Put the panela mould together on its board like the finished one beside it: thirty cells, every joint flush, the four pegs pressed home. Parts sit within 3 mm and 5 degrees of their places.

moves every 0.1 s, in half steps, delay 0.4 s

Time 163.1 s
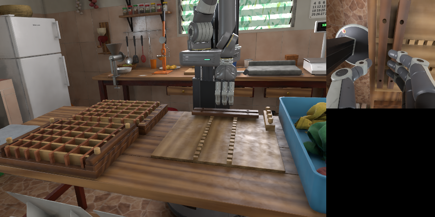C518 R573583530499600500468500405039t500465676i530527678m500527678r470527678e573419556

R500502500
R497514501
R499524502
R501522503
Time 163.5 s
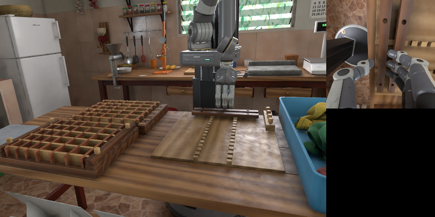C518 R573586530500600500468500405034t500470675i530527677m500527678r470527678e573420552

R501516506
R502512508
R502510508
R502506504
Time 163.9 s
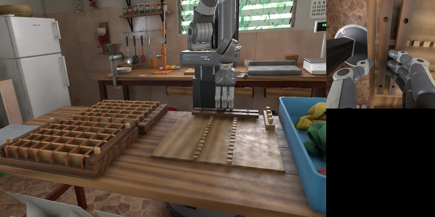C518 R573589530500600500468500405037t500469676i530529678m500529678r470529678e572423549

hold
hold
Rt500504500i500495500m500496500r500497500
Rt500505500r500496500
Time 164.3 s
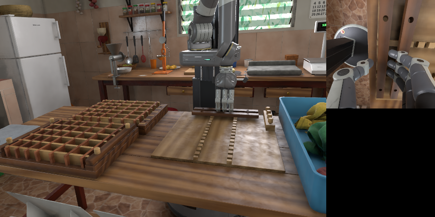C518 R573592531500600500468500405037t500469676i530529678m500529678r470529678e572425546

Rt500505500i500495500m500496500
Rt500505500i500494500m500496500r500496500
Rt500505500i500494500m500496500r500496500
Rt500505500i500494500m500496500r500496500
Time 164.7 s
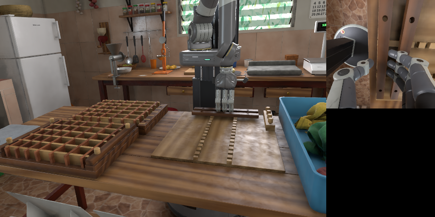C518 R573592531500600500468500405034t500470676i530527678m500527678r470528678e572425546

Rt500499500i500500499m500495500r500501500
Rt500508497i500495498m500497499r500497499
R499498502t500518493i500490496m500493497r500492497
R499482502t500525489i500487495m500489495r500488496
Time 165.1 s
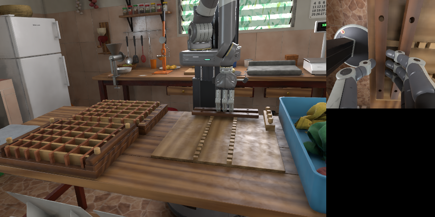C518 R573592531500600500468500405025t500475676i530521679m500523678r470524678e572425546

R501462498t500523490r500488496
R503450492i500487495m500488496
R500442486500502500500i500487496r500488496
R486434474500504500500
R465434469500508500500
